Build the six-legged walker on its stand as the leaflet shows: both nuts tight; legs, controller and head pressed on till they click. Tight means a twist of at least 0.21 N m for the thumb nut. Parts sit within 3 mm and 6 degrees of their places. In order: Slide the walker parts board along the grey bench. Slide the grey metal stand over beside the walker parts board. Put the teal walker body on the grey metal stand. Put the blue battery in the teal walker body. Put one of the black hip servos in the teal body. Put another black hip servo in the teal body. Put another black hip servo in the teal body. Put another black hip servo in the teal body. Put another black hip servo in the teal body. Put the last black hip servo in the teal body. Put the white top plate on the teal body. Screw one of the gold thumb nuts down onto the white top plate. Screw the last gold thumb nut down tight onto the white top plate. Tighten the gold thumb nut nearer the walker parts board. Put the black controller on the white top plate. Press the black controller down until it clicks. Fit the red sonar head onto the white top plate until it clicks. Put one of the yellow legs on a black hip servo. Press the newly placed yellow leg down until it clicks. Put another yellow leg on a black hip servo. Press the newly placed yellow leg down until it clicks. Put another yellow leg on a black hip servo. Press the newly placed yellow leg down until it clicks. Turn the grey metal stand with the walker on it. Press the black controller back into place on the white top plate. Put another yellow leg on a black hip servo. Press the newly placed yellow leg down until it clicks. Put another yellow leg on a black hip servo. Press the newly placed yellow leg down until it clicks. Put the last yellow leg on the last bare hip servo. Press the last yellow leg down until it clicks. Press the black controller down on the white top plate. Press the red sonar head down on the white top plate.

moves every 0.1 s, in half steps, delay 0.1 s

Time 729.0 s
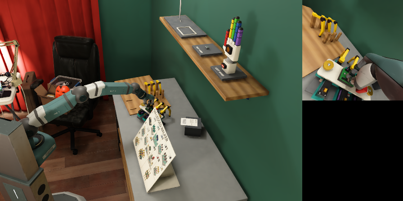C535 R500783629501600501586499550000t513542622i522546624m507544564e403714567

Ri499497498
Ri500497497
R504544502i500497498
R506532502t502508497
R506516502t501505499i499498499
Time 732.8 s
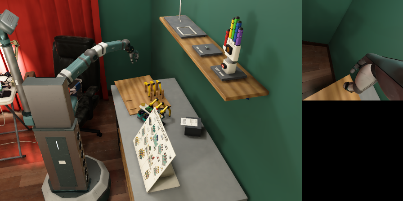C535 R466769783500600500563500577020t515522624i515572626m506543574e395710690

R501498496 B531501515
B522501511
B514501506
hold
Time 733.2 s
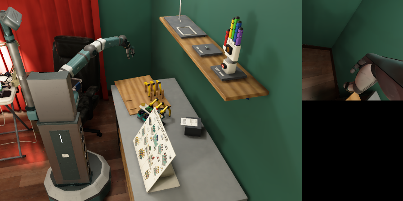C535 R457769802500600500560500580020t515522624i515572626m506543574e390710706

hold
hold
hold
hold
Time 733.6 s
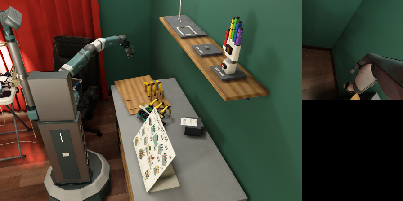C535 R457768804500600500559500580020t515522624i515572626m506543574e390710707

hold
R501500496 B500500500
R508502482500502500500
R517504463500506500500
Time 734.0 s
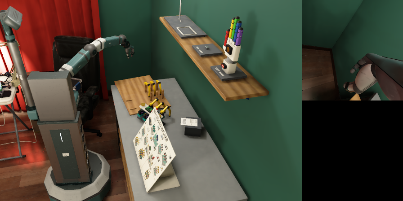C535 R456768804500600500559500580020t515522624i515572626m506543574e390710707

R524504443500508500500
R531504428500510500500
R537506416500514500500
R542508407500516500500
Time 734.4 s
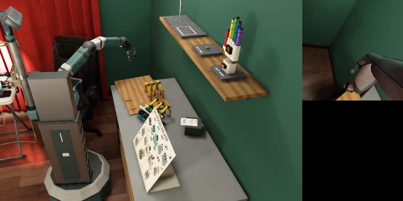C535 R461769793500600500564500577020t515522624i515572626m506543574e391700701

R544510401500516500500
R545510399500516500500
R545508399500516500500
R544508401500516500500
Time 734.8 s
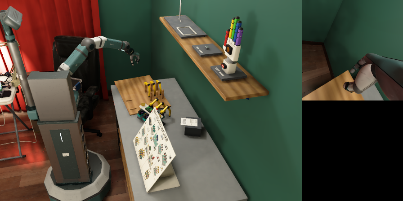C535 R470772772500600501572499569020t515522624i515572626m506543574e392691691

R547508400500516500500
R547510400500518500500
R545510399500518500500
R545508399500518500500
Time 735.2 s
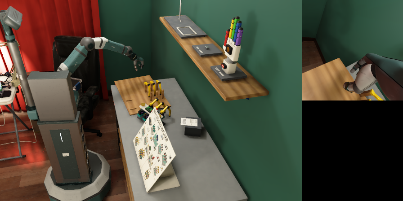C535 R480773751500600502581499559020t515522624i515572626m506543574e394686682

R544508401500518500500
R544508403500518500500
R539508412500516500500
R534510425500512500500
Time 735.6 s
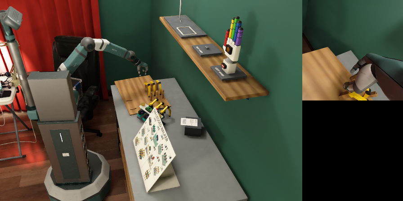C535 R489775731501600502588499548020t515522624i515572626m506543574e396683674

R521520452498508499500
R510528478
R504518493
R503506497
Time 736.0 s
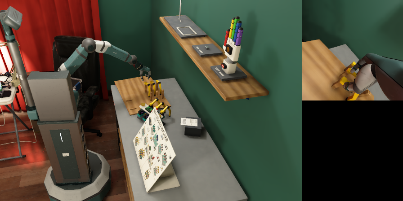C535 R493779720501600502591499542020t515522624i515572626m506543574e399684671

R501500498
hold
hold
R500506500504504501500
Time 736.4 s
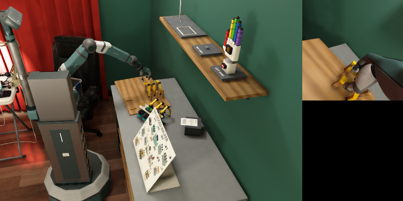C535 R494780720501600501591498542020t515522624i515572626m506543574e399684671

R501514498506510502500
R501524498508510503500
R501532498506508502500
R501534498
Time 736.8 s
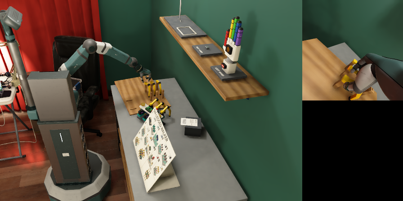C535 R494784720500600506593498537020t515522624i515572626m506543574e400685671

R500528500
R498518499
hold
hold
